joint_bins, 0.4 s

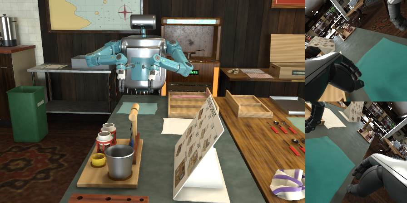R joints 79 31 -77 101 43 -81 66, 558 -104 118, 0 0 -100, 100 5 0, 26, tips 15 26 125, 21 68 125, 4 67 125. L joints 65 24 -58 100 32 -90 54, 560 93 117, 0 0 -100, -100 5 0, 10, tips 15 -34 125, 21 -59 125, 4 -60 125. Torso joints 324. Base. Camera 2456 212 601, -96 -5 -28, -6 100 1

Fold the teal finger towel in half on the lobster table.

122 124 125 119 121 136 127 131 128 117 128 128 139 128 128 139 128 123 128 126 120 124 139 125 93 127 140 128 128 116 129 128 118 128 128 128 128 128
